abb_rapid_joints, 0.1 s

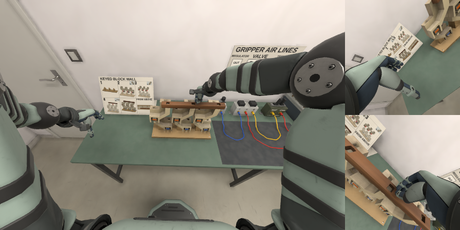R joints 149 -4 6 98 -2 -13 10, 589 -117 326, -1 12 -99, 100 2 0, 0, tips 13 34 103, 17 46 104, 3 47 105, -10 50 102. L joints 159 -10 -49 131 -44 -4 -22, 419 334 329, 0 0 -100, -100 0 0, 79, tips 13 7 104, 17 -85 105, 3 -85 106, -11 -86 102. Torso joints 796. Base. Camera 133 3 728, 67 1 -75, 2 -100 0
T_ROB_R: MoveAbsJ [148.8,-4.4,6.4,97.8,-1.8,-13.2,10.3], vmax, fine, tool0;
T_ROB_R: g_MoveTo 0.2;
T_ROB_R: Set_thumb [13.1,33.9,102.7];
T_ROB_R: Set_index [17.4,46.2,104.5];
T_ROB_R: Set_middle [3.2,47.3,104.6];
T_ROB_R: Set_ring [-10.3,49.8,102.4];
T_ROB_L: MoveAbsJ [159.1,-9.7,-49.1,131.4,-44.4,-3.6,-21.5], vmax, fine, tool0;
T_ROB_L: g_MoveTo 79.1;
T_ROB_L: Set_thumb [13.0,6.7,104.4];
T_ROB_L: Set_index [17.5,-84.8,105.4];
T_ROB_L: Set_middle [3.0,-85.2,105.7];
T_ROB_L: Set_ring [-10.9,-85.9,102.2];
Set_torso [796.3];
Set_base [0.0,0.0,0.0];

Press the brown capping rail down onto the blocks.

T_ROB_R: MoveAbsJ [148.6,-4.5,6.4,97.8,-1.8,-13.1,10.3], vmax, fine, tool0;
T_ROB_R: g_MoveTo 6.8;
T_ROB_R: Set_thumb [12.7,29.3,104.1];
T_ROB_R: Set_index [17.7,48.9,105.1];
T_ROB_R: Set_middle [3.2,49.1,105.1];
T_ROB_R: Set_ring [-10.3,49.7,102.4];
T_ROB_L: g_MoveTo 79.3;
T_ROB_L: Set_thumb [12.9,7.4,104.9];
T_ROB_L: Set_middle [3.0,-85.1,105.7];
T_ROB_L: Set_ring [-11.0,-85.9,102.2];
